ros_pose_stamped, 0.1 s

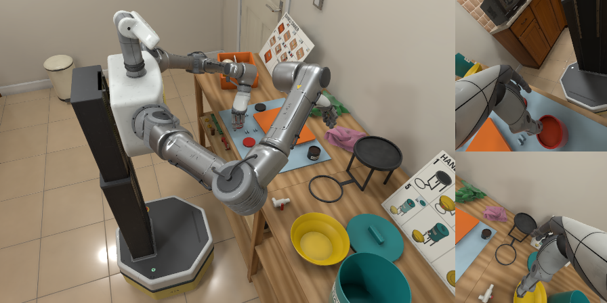R 555 -331 1240, 0 0 -100, 100 0 0, 104, tips 9 -10 133, 25 112 135, 7 113 135, -11 113 131. L 452 87 924, 1 1 -100, 50 87 1, 45, tips 12 -9 134, 17 -93 136, 7 -47 80, -11 -44 71. Base. Camera 83 -1002 1919, 20 66 -72, 96 -28 0
right_pose: {position: {x: 0.5546, y: -0.3315, z: 1.2402}, orientation: {x: -0.707, y: -0.707, z: 0.001, w: 0.001}}
right_gripper: {position: 0.1037}
right_thumb: {thumb_x: 0.0088, thumb_y: -0.0099, thumb_z: 0.1331}
right_index: {index_x: 0.0249, index_y: 0.1122, index_z: 0.1349}
right_middle: {middle_x: 0.0065, middle_y: 0.1127, middle_z: 0.1353}
right_ring: {ring_x: -0.0114, ring_y: 0.1131, ring_z: 0.1313}
left_pose: {position: {x: 0.4516, y: 0.0867, z: 0.9241}, orientation: {x: 0.258, y: 0.966, z: 0.004, w: 0.003}}
left_gripper: {position: 0.0448}
left_thumb: {thumb_x: 0.0118, thumb_y: -0.0091, thumb_z: 0.1340}
left_index: {index_x: 0.0165, index_y: -0.0933, index_z: 0.1358}
left_middle: {middle_x: 0.0069, middle_y: -0.0468, middle_z: 0.0802}
left_ring: {ring_x: -0.0106, ring_y: -0.0436, ring_z: 0.0712}
base: {forward: 0.0000, left: 0.0000, turn_left: 0.000}

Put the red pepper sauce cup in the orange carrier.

right_pose: {position: {x: 0.5532, y: -0.3319, z: 1.2408}, orientation: {x: -0.707, y: -0.707, z: 0.001, w: 0.000}}
left_pose: {position: {x: 0.4560, y: 0.1014, z: 0.9384}, orientation: {x: 0.262, y: 0.965, z: -0.001, w: 0.003}}
left_gripper: {position: 0.0457}
left_thumb: {thumb_x: 0.0118, thumb_y: -0.0081, thumb_z: 0.1340}
left_index: {index_x: 0.0161, index_y: -0.0934, index_z: 0.1357}
left_middle: {middle_x: 0.0069, middle_y: -0.0468, middle_z: 0.0803}
left_ring: {ring_x: -0.0106, ring_y: -0.0439, ring_z: 0.0704}
base: {forward: 0.0001, left: -0.0001, turn_left: 0.000}
